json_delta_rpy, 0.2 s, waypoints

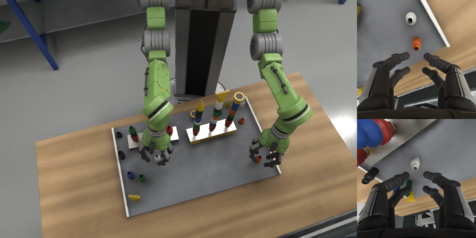R 613 -152 89, 27 -6 -96, 22 98 0, 28, tips 18 -22 146, 18 22 146, -18 22 147, -18 -22 147. L 585 235 92, 25 -10 -96, 38 93 0, 28, tips 18 22 146, 18 -22 147, -18 -22 146, -18 21 146. Base. Camera 902 -55 992, -45 -3 -89, -8 100 1

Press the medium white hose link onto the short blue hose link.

{"right": {"position": {"x": 0.0, "y": -0.4, "z": 0.0}, "thumb": {"thumb_x": 0.0, "thumb_y": -0.4, "thumb_z": 0.0}, "index": {"index_x": 0.0, "index_y": -0.3, "index_z": -0.3}, "middle": {"middle_x": 0.0, "middle_y": 0.1, "middle_z": -0.1}, "ring": {"ring_x": 0.0, "ring_y": -0.1, "ring_z": 0.0}}, "left": {"position": {"x": -0.2, "y": 0.9, "z": -4.2}, "rotation": {"roll": 0.1, "pitch": -0.2, "yaw": 0.0}, "thumb": {"thumb_x": 0.2, "thumb_y": 0.6, "thumb_z": 0.2}, "index": {"index_x": 0.0, "index_y": -0.1, "index_z": 0.2}, "middle": {"middle_x": 0.0, "middle_y": 0.3, "middle_z": 0.2}, "ring": {"ring_x": 0.0, "ring_y": -0.4, "ring_z": -0.6}}, "base": {"forward": 0.0, "left": 0.1, "turn_left": 0.0}}
